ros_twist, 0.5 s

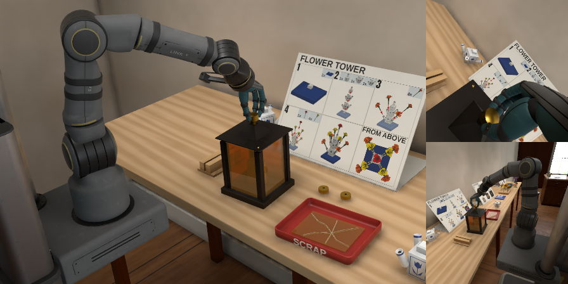R 462 -115 225, 1 0 -100, 98 18 1, 21, tips 13 21 105, 20 55 105, 5 54 105. Base. Camera -400 -1030 793, 55 70 -45, 75 -66 -10

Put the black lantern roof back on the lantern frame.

twist: {linear: {x: 0.001, y: 0.003, z: -0.017}, angular: {x: 0.00, y: 0.00, z: 0.00}}
gripper: {position: 0.006}
thumb: {thumb_x: 0.000, thumb_y: 0.000, thumb_z: 0.000}
index: {index_x: 0.000, index_y: 0.000, index_z: 0.000}
middle: {middle_x: 0.000, middle_y: 0.000, middle_z: 0.000}
cmd_vel: {linear: {x: 0.000, y: 0.000}, angular: {z: 0.000}}
